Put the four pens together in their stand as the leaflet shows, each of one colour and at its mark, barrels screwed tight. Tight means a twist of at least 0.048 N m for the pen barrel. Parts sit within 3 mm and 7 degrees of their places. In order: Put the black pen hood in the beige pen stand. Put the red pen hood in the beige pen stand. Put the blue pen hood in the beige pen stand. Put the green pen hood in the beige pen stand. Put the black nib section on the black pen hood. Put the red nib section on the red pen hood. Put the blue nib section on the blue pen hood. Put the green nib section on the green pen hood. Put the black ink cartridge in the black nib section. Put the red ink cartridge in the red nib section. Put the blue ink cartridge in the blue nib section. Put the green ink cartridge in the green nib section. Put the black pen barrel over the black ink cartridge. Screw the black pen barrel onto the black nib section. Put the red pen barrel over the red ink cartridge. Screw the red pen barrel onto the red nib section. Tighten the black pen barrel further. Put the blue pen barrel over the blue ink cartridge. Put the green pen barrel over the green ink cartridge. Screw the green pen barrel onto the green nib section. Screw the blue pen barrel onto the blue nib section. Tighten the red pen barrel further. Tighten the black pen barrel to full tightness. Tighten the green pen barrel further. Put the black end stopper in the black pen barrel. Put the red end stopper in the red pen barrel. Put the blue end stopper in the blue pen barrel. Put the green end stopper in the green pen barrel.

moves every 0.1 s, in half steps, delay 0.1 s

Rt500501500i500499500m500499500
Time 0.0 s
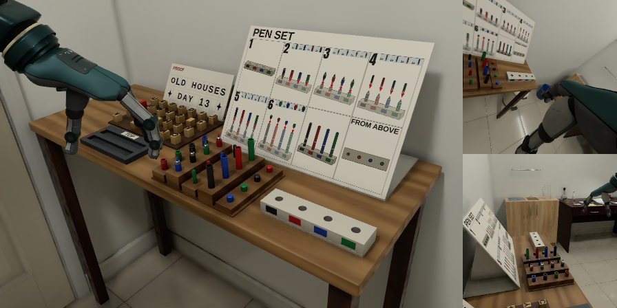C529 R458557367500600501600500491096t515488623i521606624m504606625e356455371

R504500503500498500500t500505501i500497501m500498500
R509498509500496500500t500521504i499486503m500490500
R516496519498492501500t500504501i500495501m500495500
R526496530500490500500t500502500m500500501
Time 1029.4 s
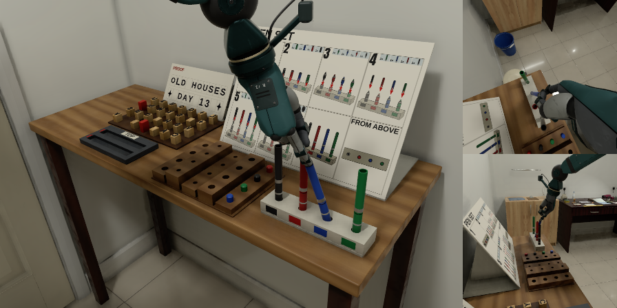C529 R524568394541569560497567426000t533578595i528601624m505540564e420478377

R521508512522566505500
R521508507522566505500i497510496
R521508503521566506500i498511496
R520508499521566506500i498512496
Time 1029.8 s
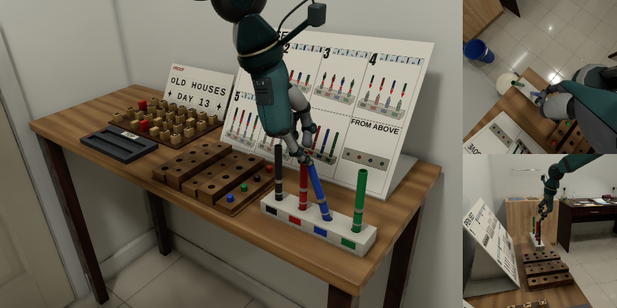C529 R530567392564562545465576446000t533578595i526601624m505540564e422480378

R519508498520562504500i499512496
R512510501513540500500i500513496
R505512506506518499500i500514495
Ri501515495
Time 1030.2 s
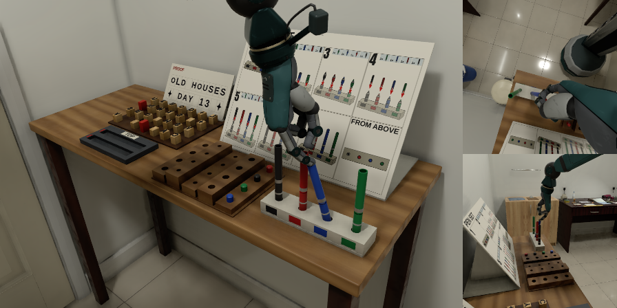C529 R534566389577559525447580473000t533578595i526602623m505540564e424483378

Ri501515495
Ri502516494
Ri502517493
Ri502518493
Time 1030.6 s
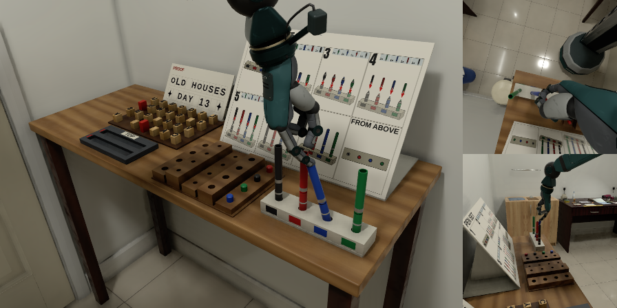C529 R534565389577559524446580474000t533578595i527604623m505540564e425483378

Ri502519492
hold
R504516507500500500500i501519490
R512512507501500502500
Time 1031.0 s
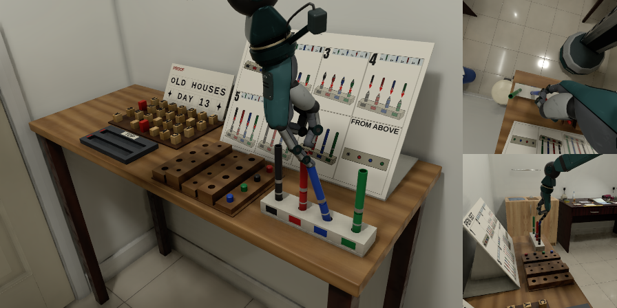C529 R534565389577559524446580474000t533578595i529607623m505540564e425483378

R524510508i500518491
R530510507501500502500i500517491
R532510507499500503500i500514492
R536510509500500504500i501511494
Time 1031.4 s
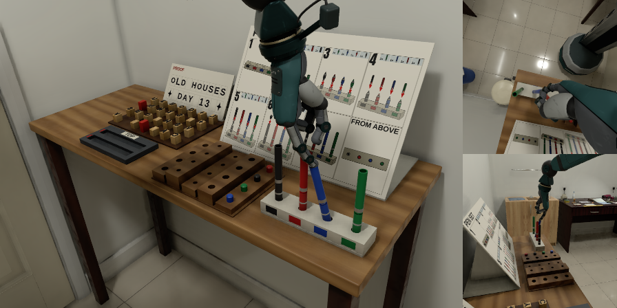C529 R538564389575561523444579474000t533578595i528615619m505540564e429489378

R536512509500502504500i502511493
R524514508i502509495
Ri502507496
Ri501504498
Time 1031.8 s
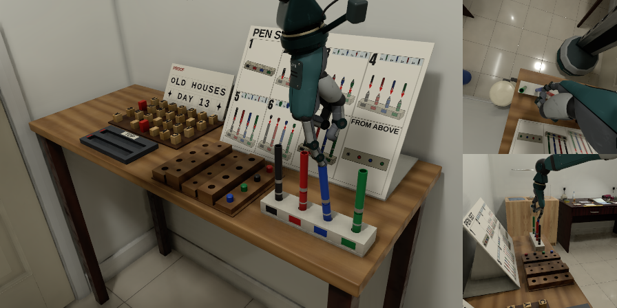C529 R543563390573565523440576474000t533578595i529620616m505540564e433495379

R505514506i501503499
Ri500502499
R505510506i500502499
R504508507i500501500
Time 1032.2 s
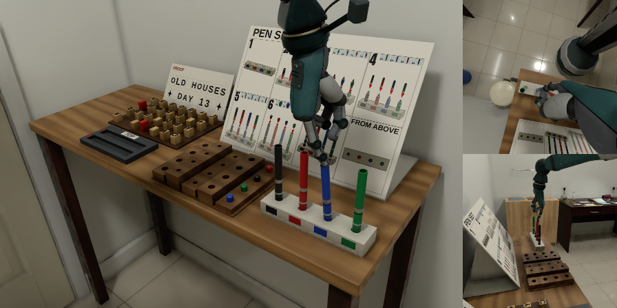C529 R543564389573565523441576474000t533578595i530617618m505540564e433495379

R504504507i500501500
R503500505i499500500
R501496506498494496500i499497501
R495496509494476496500i499497501
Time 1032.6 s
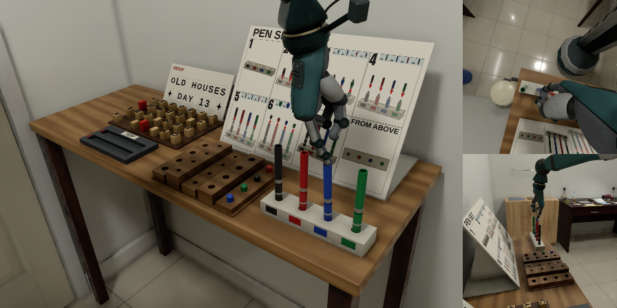C529 R543563390573564523441577474000t533578595i530616619m505540564e433495379

R488496512489454496500
R479498517483428497500i500497501
R471504518477408498500i500497501
R467506514474398497500
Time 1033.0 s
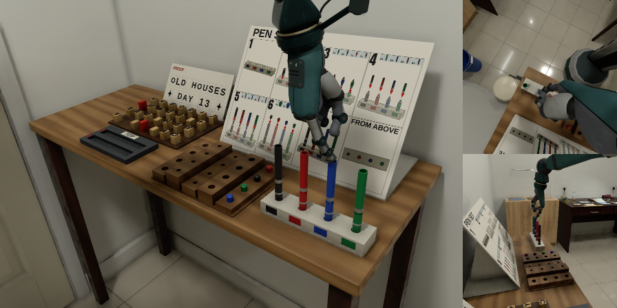C529 R541563393565565540454575452000t533578595i529612620m505540564e431491379

R463508507474398497500
R463506498474400497500
R465506492473400500500
R467506487473398500500
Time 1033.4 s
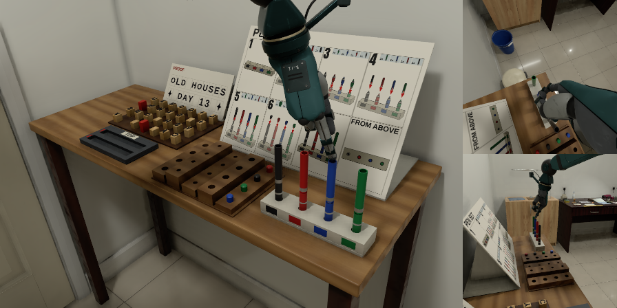C529 R532564395528574561503563423000t533578595i529610621m505540564e427486377

R470506484474400497500
R473504477474400497500
R479504470473400500500
R486504467473400500500
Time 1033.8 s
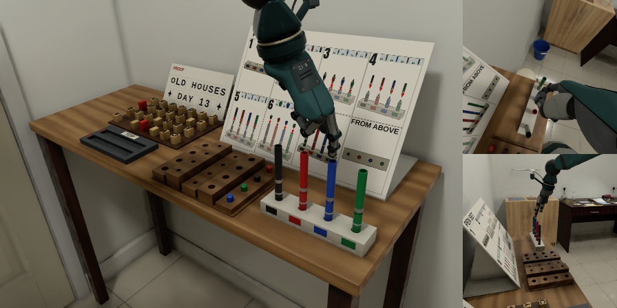C529 R523566390483586548564547439000t533578595i529610621m505540564e426485375

R492502466473400500500
R499500465473398500500
R504500462473398500500
R511500463473398500500
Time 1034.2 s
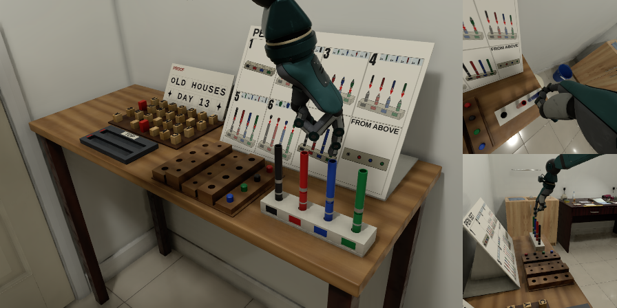C529 R521566383463592515590540482000t533578595i529610621m505540564e428487373

R517498467475398499500
R522496472473398500500
R528494475473396500500
R533492482473394500500
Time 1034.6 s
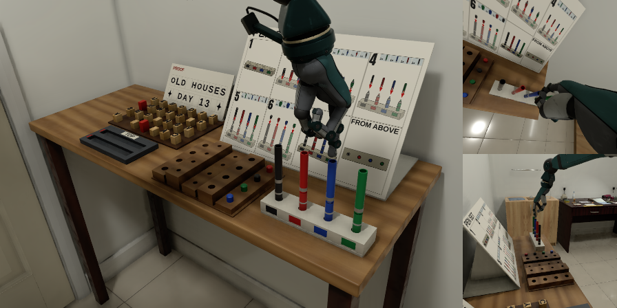C529 R525566374469590471582541540000t533578595i529610621m505540564e432492373

R535494490473392500500
R537494498473392500500
R537492502473392500500
R536492509473392500500
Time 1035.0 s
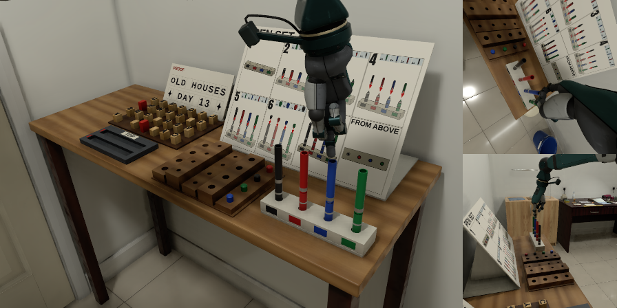C529 R533564371505582443534553578000t533578595i529610621m505540564e436499374

R534494515475392499500
R529494524474392497500
R523496529474390497500
R516494532474390497500
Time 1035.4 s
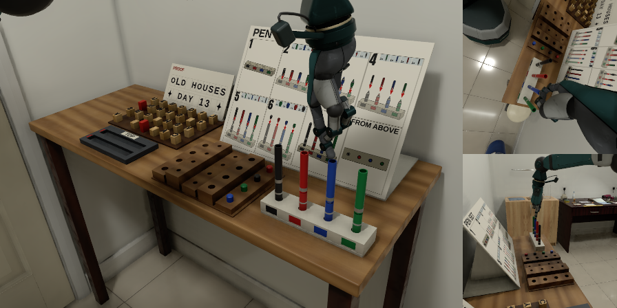C529 R542563374549571450475567570000t533578595i529610621m505540564e438502376

R511498532475396499500
R505500529479414499500
R502500521486440498500
R499500512493468499500
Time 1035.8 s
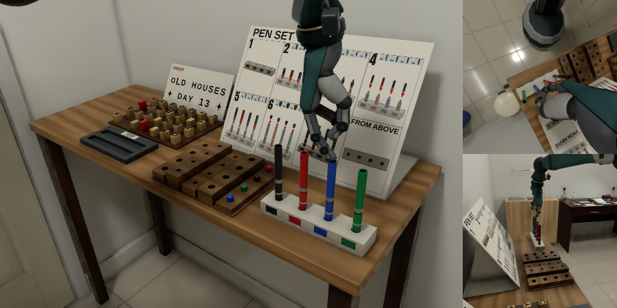C529 R546562382575564485440576524000t533578595i529610621m505540564e436499378

hold
hold
R500500500
R500500500500500500500
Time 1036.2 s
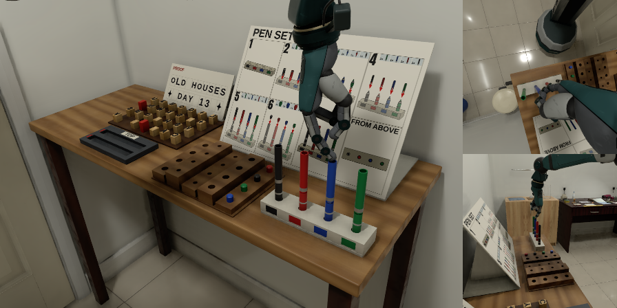C529 R546562384577563493438577513000t533578595i529610621m505540564e435498379

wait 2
R500502500
R501504502
R501506502
R501508502
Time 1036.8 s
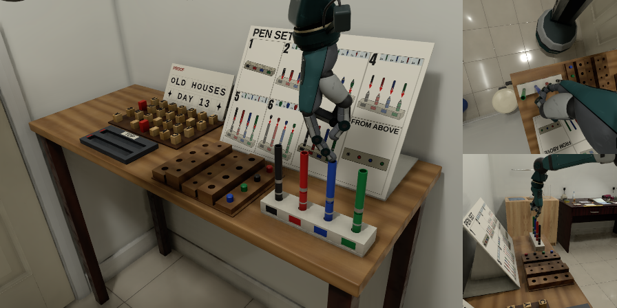C529 R546562384577563493438577513000t533578595i529610621m505540564e436499379

R500508500
R500508500
R502508499
R502510499
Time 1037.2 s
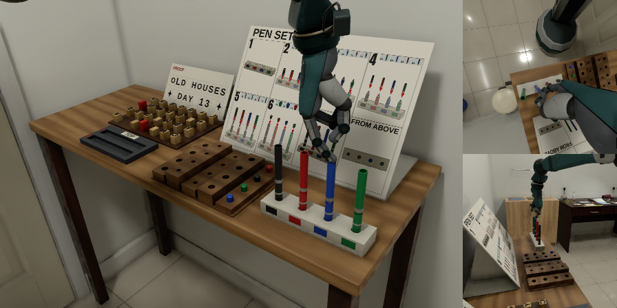C529 R546564384577563493438577513000t533578595i529608622m505540564e436499379

hold
R500510500
R498508501
R496510500i500505499
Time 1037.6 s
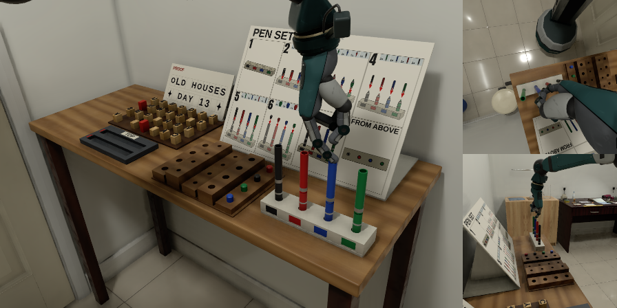C529 R545564384577564493437577513000t533578595i528605623m505540564e436499379

R490510498i500506498
R487510495501500497500i501508498
R484510494
R482512495501500497500i501509497
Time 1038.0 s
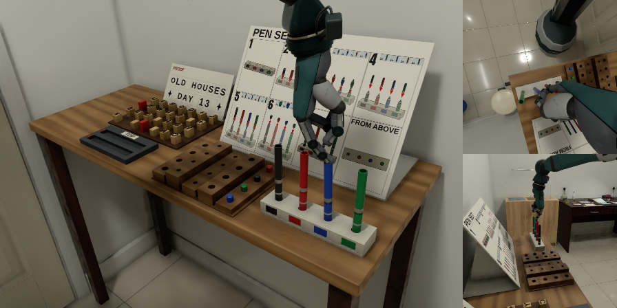C529 R543564384577563493438577513000t533578595i528605624m505540564e434496378

R483514497i501511495
R485516496501500497500i501512495
R488516497
Ri502511496
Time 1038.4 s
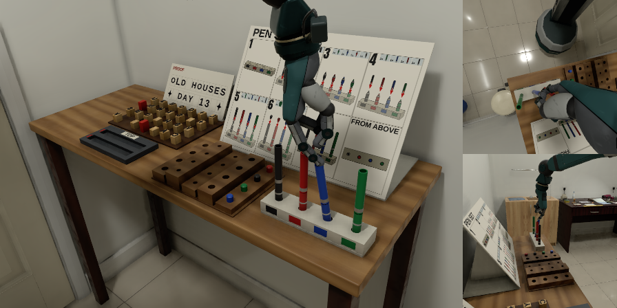C529 R539565383578562493439578513000t533578595i528605623m505540564e430490378

R497514499i502511495
hold
Ri503513495
Ri503514494
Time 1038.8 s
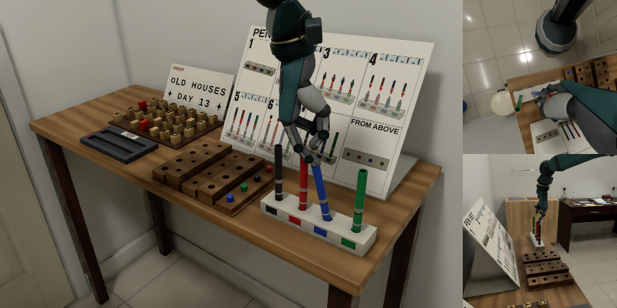C529 R538565383578562493439578513000t533578595i528605623m505540564e430490378

Ri503515494
Ri503516493
hold
Ri503515493
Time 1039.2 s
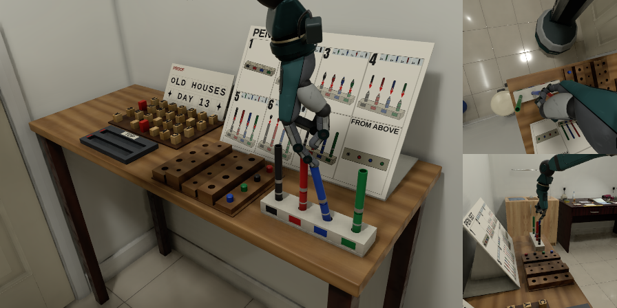C529 R538565383578562493439578513000t533578595i528607622m505540564e430490378

R501514497501504497500i503516493
R498514487507526496500
R493516477513550496500i503515493
R488520470516562497500i503515492
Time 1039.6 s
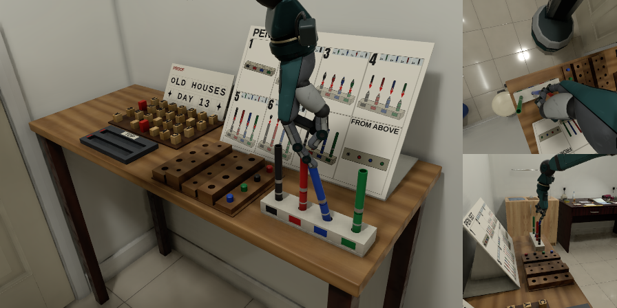C529 R537564381576562482443578527000t533578595i529609622m505540564e429489377

R484520468519564498500
R482522469519566498500
R482522469519566498500
R484522468518564500500i505516492
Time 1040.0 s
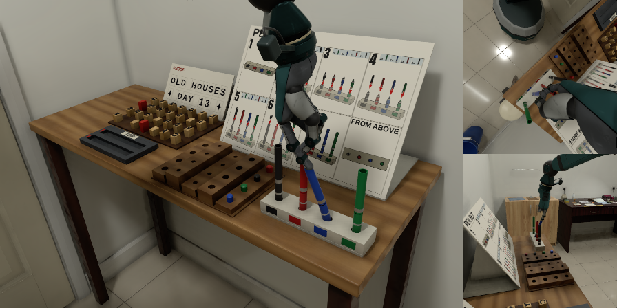C529 R534565375565564460462573556000t533578595i527608622m505540564e428487376

R486522467518564500500i506516492
R485522469518564500500i507516492
R483524470518564500500
R482526471518564500500i508513493
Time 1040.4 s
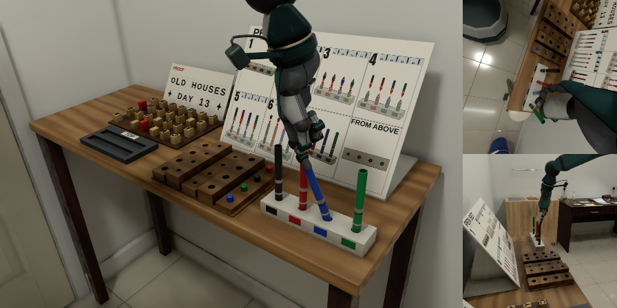C529 R529567370540572443497563578000t533578595i527613620m505540564e428486374

R479526470518564500500
R478528473519562502500i508511494
R477530476519562502500i508509495
R476530478519562502500
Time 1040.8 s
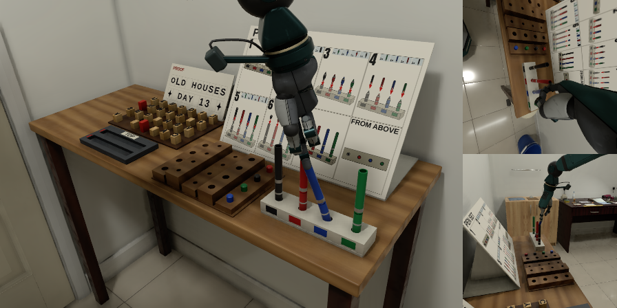C529 R524568369513580442534551579000t533578595i528615619m505540564e426485373

R474530479519564502500
R475530481520564504500i507507496
R474530484518562505500i507506496
R477530489518562505500
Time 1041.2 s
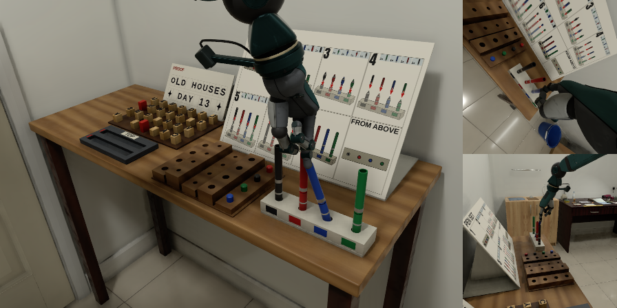C529 R519570370492588452564541565000t533578595i530616619m505540564e424482372

R477530493521562506500
R478528495521562506500i504501500
R478528500520562508500i503499501
R480526505520562508500i502498501
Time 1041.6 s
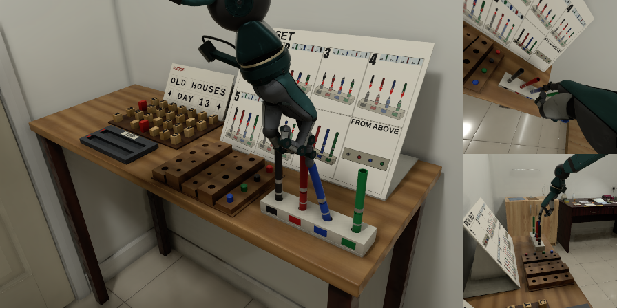C529 R514572373477594474588532536000t533578595i532618618m505540564e421479372

R484526508521562507500i501499500
R487526511521562507500i501499500
R487524515522562509500
R492520520523564511500i499497502
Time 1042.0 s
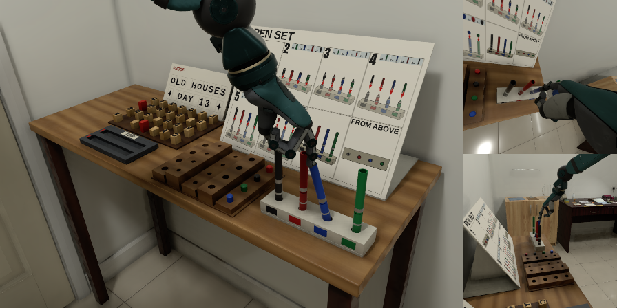C529 R511573379472596502596528499000t533578595i534617617m505540564e419477372

R493518523523564511500i499496502
R499516525523562511500i498495503
R502516528521562512500i496495503
R505514529524564513500i494495503
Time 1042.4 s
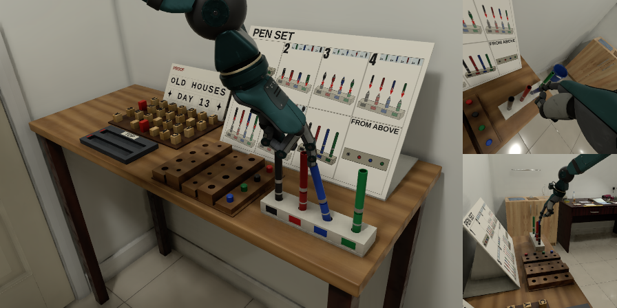C529 R511573385478593530587532463000t533578595i535615618m505540564e417476373

R508514530523564511500i493493504
R508514530523564511500i493494503
R510512531524564513500i492494503
R513512531524564513500i492495502
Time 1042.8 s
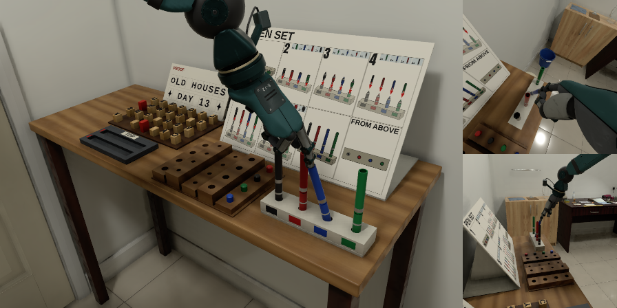C529 R514572390498584554559544433000t533578595i533608622m505540564e417476375

R515510531523564511500i492497502
R515510531523566511500
R517508530523566511500i493500500
R519510526522566509500i493503499
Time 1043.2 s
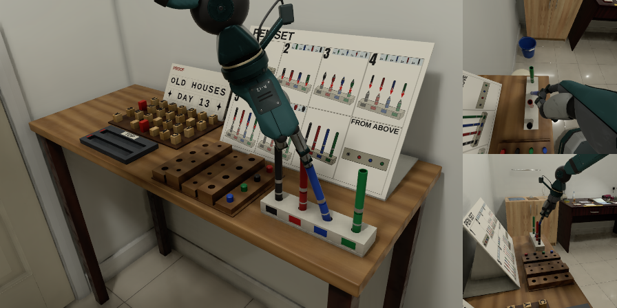C529 R519570393519576562529556422000t533578595i530604624m505540564e418476376

R520510523522566509500i493505498
R520510519522566509500i494507498
R522510518521566507500i495508497
R520510515521566507500i496510497
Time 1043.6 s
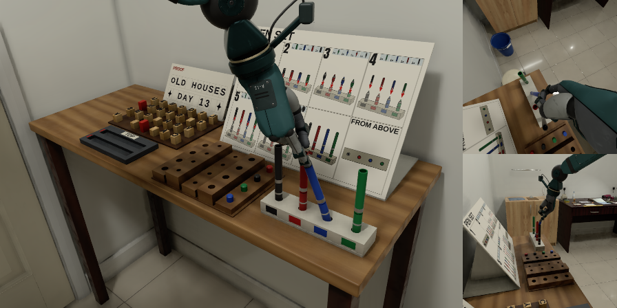C529 R524568394544568559492568427000t533578595i527601624m505540564e420478377

R520510510522566505500i497511496
R521510506522566505500i497513496
R519510502522566505500i498514495
R520510499521566503500i499515494
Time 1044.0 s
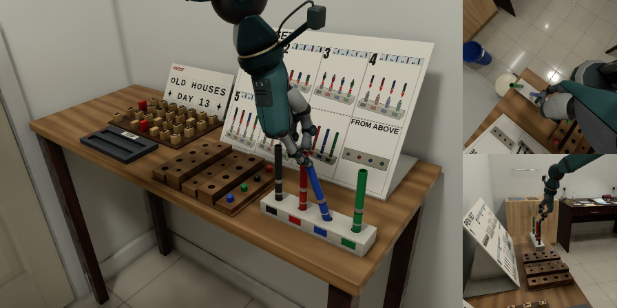C529 R530567391566561543462577449000t533578595i526601624m505540564e422480378

R516510497520562504500i500516494
R512512501512540503500i500516494
R505514506505518502500i500514495
Ri501515495
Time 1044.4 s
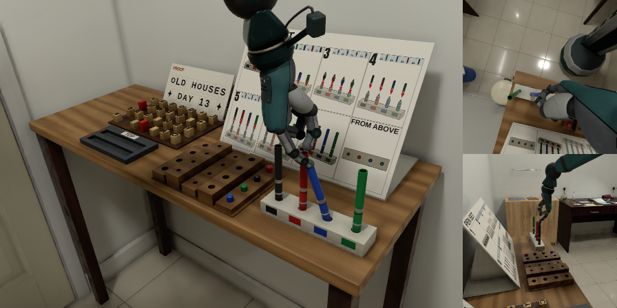C529 R533566389577560524446580473000t533578595i526602624m505540564e424483378

Ri501516494
Ri502517494
Ri502518493
Ri502519492
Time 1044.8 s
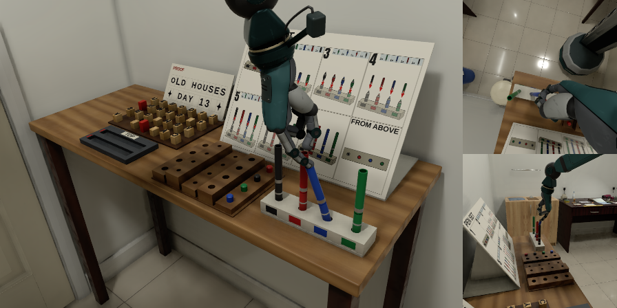C529 R533566389577560524446580474000t533578595i527604623m505540564e424483378

Ri502519492
Ri502520491
R508512507i502521490
R517510507i502521490
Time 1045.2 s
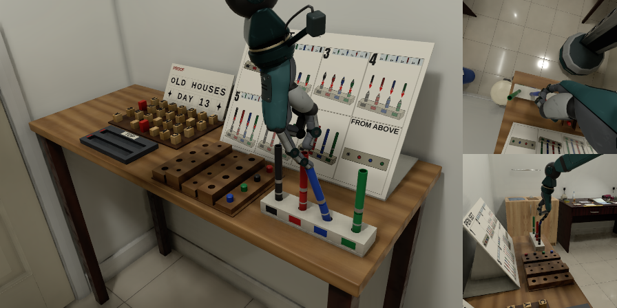C529 R533566389577560524446580474000t533578595i529607622m505540564e425483378

R522508509501500502500i501521490
R524508508
R527510509501500502500
R529510508501502502500i501514491
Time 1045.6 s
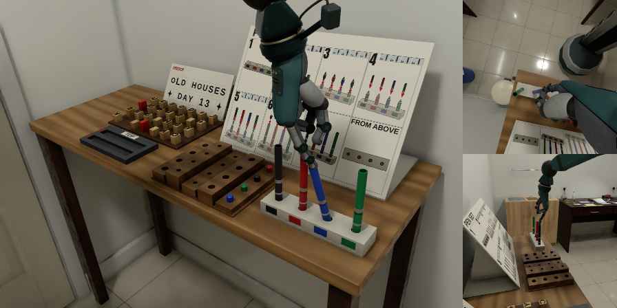C529 R538564389575561523444579474000t533578595i529617619m505540564e428488378

R531512509501502502500i501512492
R529514510499500503500i502509494
R520516508i502506495
Ri502505496
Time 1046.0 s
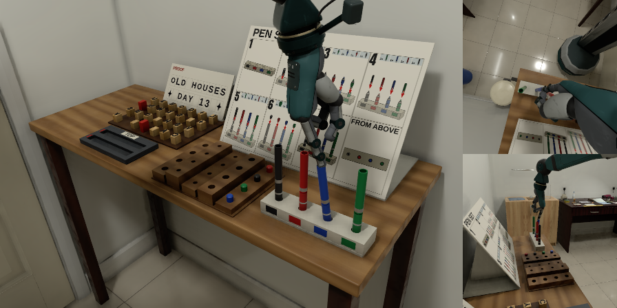C529 R542564390573564523441577474000t533578595i530621617m505540564e432493379

R505516506501500497500i501504496
Ri501504496
R505512506i500503496
R504510505i500503496
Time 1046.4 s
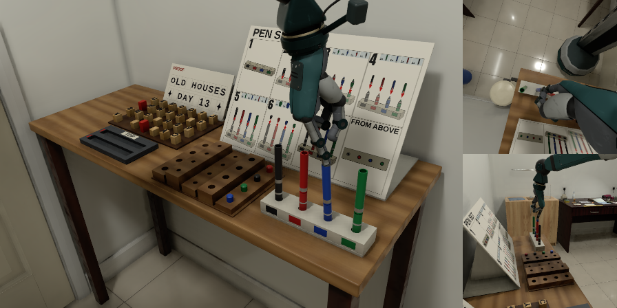C529 R543564390573564523441576474000t533578595i530616619m505540564e433495379

R504508505i499504495
R503504505i499506495
R503498505i499504497
R500496504501496497500i499501499
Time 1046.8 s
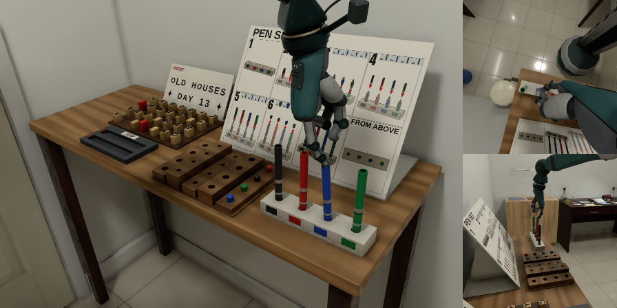C529 R543563390573564523441577474000t533578595i529619615m505540564e433494379

R495494509496480497500i500499501
R489494514489456496500i500498502
R481498516483430497500i500496503
R473506518477408498500i500495504
